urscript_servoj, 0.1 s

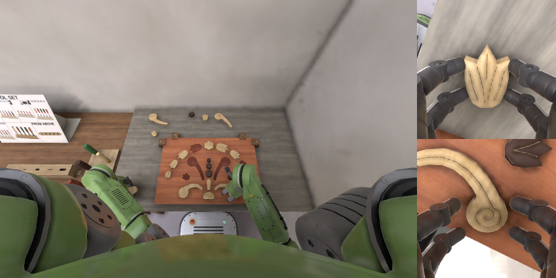R joints -23 -52 44 104 140 118 -140, 250 -122 60, -1 0 -100, 55 -83 -1, 49, tips 18 -33 147, 18 32 146, -18 33 146, -18 -32 146. L joints 48 -31 32 96 140 119 -60, 256 392 29, 0 0 -100, 88 48 0, 41, tips 19 28 146, 18 -28 146, -18 -26 146, -18 26 146. Torso joints 826. Base. Head 0 60. Camera 97 1 835, 50 0 -87, 0 -100 0
servoj([-0.4085, -0.9089, 0.7674, 1.8108, 2.4509, 2.0614, -2.4446]) # right
rq_move(155) # right
set_thumb([0.018, -0.033, 0.147]) # right
set_index([0.018, 0.032, 0.146]) # right
set_middle([-0.018, 0.033, 0.146]) # right
set_ring([-0.018, -0.032, 0.146]) # right
servoj([0.8383, -0.5344, 0.5542, 1.6705, 2.4367, 2.0822, -1.0483]) # left
rq_move(173) # left
set_thumb([0.019, 0.028, 0.146]) # left
set_index([0.018, -0.028, 0.146]) # left
set_middle([-0.018, -0.026, 0.146]) # left
set_ring([-0.018, 0.026, 0.146]) # left
set_torso([0.826])
set_base([0.000, 0.000, 0.0000])
set_head([-0.0006, 1.0520])

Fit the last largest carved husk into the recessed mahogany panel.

servoj([-0.4120, -0.9194, 0.7790, 1.8588, 2.4090, 2.1327, -2.4829]) # right
rq_move(143) # right
set_thumb([0.018, -0.035, 0.147]) # right
set_index([0.018, 0.035, 0.146]) # right
set_middle([-0.018, 0.036, 0.147]) # right
set_ring([-0.018, -0.035, 0.147]) # right
servoj([0.7652, -0.6181, 0.6137, 1.7587, 2.3762, 2.1836, -1.0347]) # left
rq_move(203) # left
set_thumb([0.019, 0.012, 0.141]) # left
set_index([0.018, -0.004, 0.138]) # left
set_middle([-0.018, -0.005, 0.138]) # left
set_ring([-0.018, 0.005, 0.139]) # left
set_base([0.000, 0.000, -0.0001])
